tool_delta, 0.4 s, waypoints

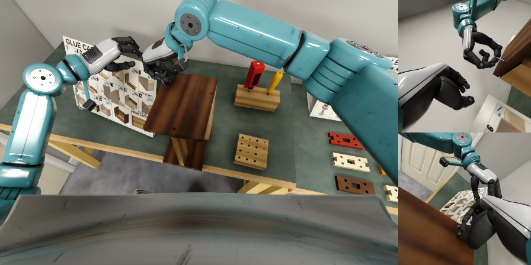R -106 378 371, 0 100 -1, -93 1 37, 0, tips 18 37 106, 19 53 107, 7 44 68. L -194 353 437, 42 65 63, -62 72 -32, 21, tips 15 -29 124, 21 -64 126, 4 -65 125. Base. Head 0 62. Camera 1478, 0 88 47, 100 0 0

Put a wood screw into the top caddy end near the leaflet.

R499498507t500501499i501498499m500500500 L500500500500500500501t500501500i500500500m500500500 B500500500
